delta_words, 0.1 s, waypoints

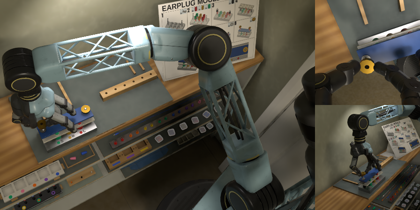R -241 973 475, 0 100 0, 99 0 16, 23, tips 0 -25 175, 30 95 176, 0 21 177, -30 94 176. Camera 1108, 11 86 50, 99 -12 0

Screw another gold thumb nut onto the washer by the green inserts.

R left 1 down 3 near 1 cw 1 close 14t500515494i500501499m500478491r500500500
